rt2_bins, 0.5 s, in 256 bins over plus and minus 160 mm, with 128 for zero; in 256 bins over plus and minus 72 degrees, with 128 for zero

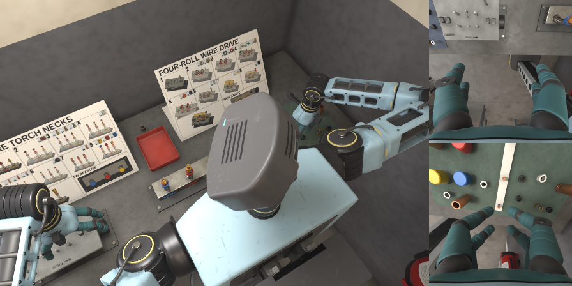R 300 -377 131, 0 1 -100, 19 -98 -1, 21, tips 19 -18 131, 19 19 131, -19 19 131, -19 -19 131. L 244 373 333, 0 0 -100, 0 -100 0, 112, tips 19 66 131, 19 -66 131, -19 -66 131, -19 66 131. Base. Camera -88 165 1079, 45 -23 -86, -49 -87 -2

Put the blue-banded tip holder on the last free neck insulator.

0 118 54 103 128 128 128 208 128 128 128 128 128 128 128 128 128 128 128 128 128 128 128 128 128 128 0 128 128 128 128 128 128 128 128 128 128 128 128 128 128 128
